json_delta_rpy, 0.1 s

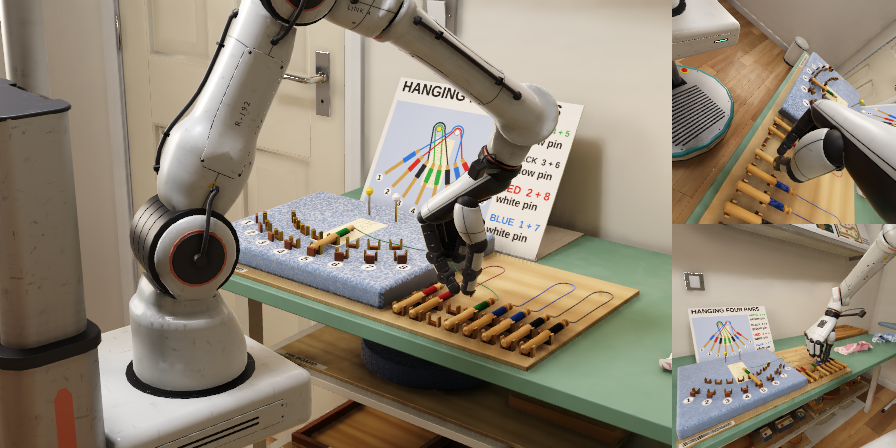R 520 -46 78, 4 -17 -98, -18 97 -17, 0, tips 21 55 176, 23 79 178, 9 62 105, -15 58 93, -31 56 84. Camera -602 -1125 713, 60 73 -33, 78 -63 0

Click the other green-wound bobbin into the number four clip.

{"arm": {"position": {"x": 0.3, "y": -0.4, "z": -3.4}, "rotation": {"roll": 1.1, "pitch": 0.2, "yaw": 0.0}, "grip": 0.02}}
